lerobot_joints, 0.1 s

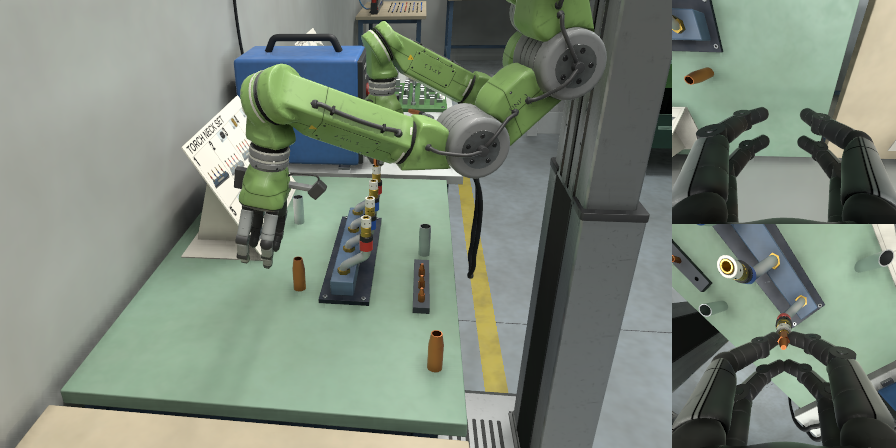R joints -6 -35 34 119 105 165 148, 304 -173 185, -1 0 -100, 80 -60 0, 6, tips 18 -11 146, 18 11 146, -18 5 146, -18 -6 146. L joints 17 -21 57 77 135 131 26, 469 305 200, 17 0 -99, 0 100 0, 34, tips 18 25 147, 18 -25 146, -18 -25 146, -18 25 146. Torso joints 845. Base. Camera 230 1089 652, 13 -88 -45, -99 -13 -3
{"right_j1.pos": -6.1, "right_j2.pos": -34.6, "right_j3.pos": 34.1, "right_j4.pos": 118.6, "right_j5.pos": 104.8, "right_j6.pos": 165.0, "right_j7.pos": 147.5, "right_grip.pos": 5, "right_thumb_x.pos": 18.2, "right_thumb_y.pos": -10.9, "right_thumb_z.pos": 146.5, "right_index_x.pos": 18.4, "right_index_y.pos": 11.4, "right_index_z.pos": 146.0, "right_middle_x.pos": -18.4, "right_middle_y.pos": 5.2, "right_middle_z.pos": 145.8, "right_ring_x.pos": -18.4, "right_ring_y.pos": -5.8, "right_ring_z.pos": 145.5, "left_j1.pos": 17.4, "left_j2.pos": -20.9, "left_j3.pos": 57.2, "left_j4.pos": 77.1, "left_j5.pos": 135.3, "left_j6.pos": 131.3, "left_j7.pos": 25.6, "left_grip.pos": 27, "left_thumb_x.pos": 18.3, "left_thumb_y.pos": 25.2, "left_thumb_z.pos": 146.6, "left_index_x.pos": 18.4, "left_index_y.pos": -25.2, "left_index_z.pos": 146.3, "left_middle_x.pos": -18.4, "left_middle_y.pos": -25.0, "left_middle_z.pos": 146.3, "left_ring_x.pos": -18.4, "left_ring_y.pos": 24.8, "left_ring_z.pos": 146.4, "t1.pos": 845.4, "forward.pos": 0.0, "left.pos": 0.0, "turn_left.pos": 0.0}

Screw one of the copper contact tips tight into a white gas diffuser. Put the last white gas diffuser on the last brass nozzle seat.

{"right_j1.pos": -6.1, "right_j2.pos": -34.6, "right_j3.pos": 34.2, "right_j4.pos": 118.5, "right_j5.pos": 104.8, "right_j6.pos": 165.0, "right_j7.pos": 147.4, "right_grip.pos": 8, "right_thumb_x.pos": 17.9, "right_thumb_y.pos": -13.7, "right_thumb_z.pos": 146.7, "right_index_x.pos": 18.4, "right_index_y.pos": 14.1, "right_index_z.pos": 146.1, "right_middle_x.pos": -18.4, "right_middle_y.pos": 8.0, "right_middle_z.pos": 146.0, "right_ring_x.pos": -18.4, "right_ring_y.pos": -6.5, "right_ring_z.pos": 145.5, "left_j1.pos": 17.4, "left_j2.pos": -20.9, "left_j3.pos": 57.1, "left_j4.pos": 77.1, "left_j5.pos": 135.3, "left_j6.pos": 131.3, "left_j7.pos": 25.7, "left_grip.pos": 27, "left_thumb_x.pos": 18.3, "left_thumb_y.pos": 25.5, "left_thumb_z.pos": 146.5, "left_index_x.pos": 18.4, "left_index_y.pos": -25.1, "left_index_z.pos": 146.3, "left_middle_x.pos": -18.4, "left_middle_y.pos": -24.2, "left_middle_z.pos": 146.2, "left_ring_x.pos": -18.4, "left_ring_y.pos": 24.3, "left_ring_z.pos": 146.3, "t1.pos": 845.5, "forward.pos": 0.1, "left.pos": 0.1, "turn_left.pos": 0.0}
